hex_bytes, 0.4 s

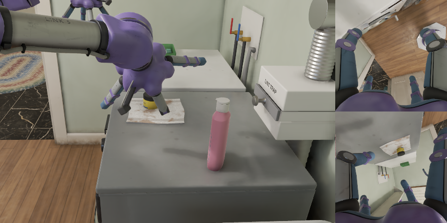R -26 324 789, 15 63 76, -41 -66 63, 112, tips 0 -72 179, 141 0 162, 0 59 179, -141 0 162. L -343 333 1412, -5 100 6, 39 7 -92, 195, tips 0 110 179, 110 0 179, 0 -110 179, -110 0 179. Camera 529, 2 46 89, 100 -3 0

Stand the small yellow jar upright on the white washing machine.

80276199263654C7559038008D58018008008008007D28018008008007FF7F9800800800800000800800800800800800800800800800800800
